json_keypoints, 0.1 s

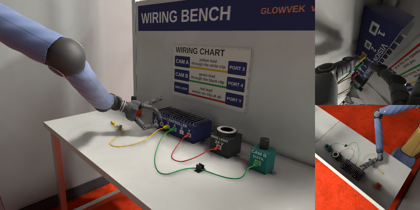R 904 -475 72, 75 -51 -43, 59 21 78, 77, tips 0 -28 177, 15 127 155, -15 15 178. Base. Camera 87 -1428 518, 63 73 -28, 76 -65 1
{"arm": {"points": [814.5, -414.4, 123.4, 876.0, -485.4, 34.5, 932.5, -465.5, 110.2], "thumb": [0.0, -28.4, 176.7], "index": [15.2, 126.6, 154.9], "middle": [-15.2, 14.6, 177.9]}, "base": [0.0, 0.0, 0.000]}

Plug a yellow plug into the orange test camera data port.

{"arm": {"points": [815.3, -413.4, 124.4, 876.7, -484.4, 35.5, 933.4, -464.5, 111.3], "thumb": [0.0, -28.8, 176.4], "index": [15.2, 127.2, 155.2], "middle": [-15.2, 14.9, 178.1]}, "base": [-0.1, 0.0, 0.000]}
